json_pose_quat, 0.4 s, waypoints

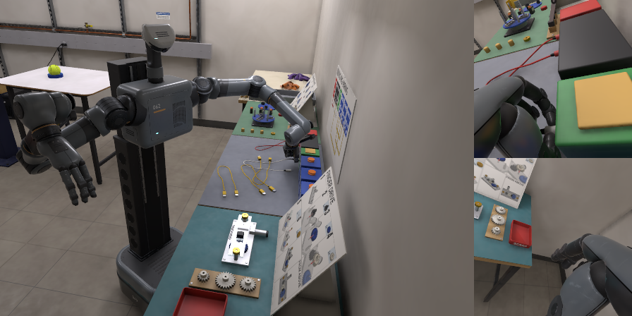R 368 -527 316, 0 0 -100, 100 0 0, 96, tips 17 -13 122, 29 106 123, 6 107 125, -18 107 121. L 477 497 34, 21 18 -96, 78 -62 5, 0, tips 15 -35 107, 25 -55 109, 6 -45 63, -14 -43 57. Base. Camera 1127 -828 789, -54 70 -46, 78 63 4
{"right": {"position": [0.368, -0.527, 0.316], "rotation": [0.000, 0.707, 0.707, 0.001], "gripper": 0.096, "thumb": [0.017, -0.013, 0.122], "index": [0.029, 0.106, 0.123], "middle": [0.006, 0.107, 0.125], "ring": [-0.018, 0.107, 0.121]}, "left": {"position": [0.477, 0.497, 0.034], "rotation": [0.037, -0.890, -0.432, -0.137], "gripper": 0.000, "thumb": [0.015, -0.035, 0.107], "index": [0.025, -0.055, 0.109], "middle": [0.006, -0.045, 0.063], "ring": [-0.014, -0.043, 0.057]}, "base": [0.000, 0.000, 0.000]}

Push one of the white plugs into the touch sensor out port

{"right": {"position": [0.369, -0.526, 0.316], "rotation": [0.000, 0.707, 0.707, 0.000]}, "left": {"position": [0.491, 0.502, 0.034], "rotation": [0.036, -0.889, -0.434, -0.140], "gripper": 0.001, "thumb": [0.020, -0.049, 0.099], "index": [0.024, -0.040, 0.099], "ring": [-0.013, -0.043, 0.056]}}
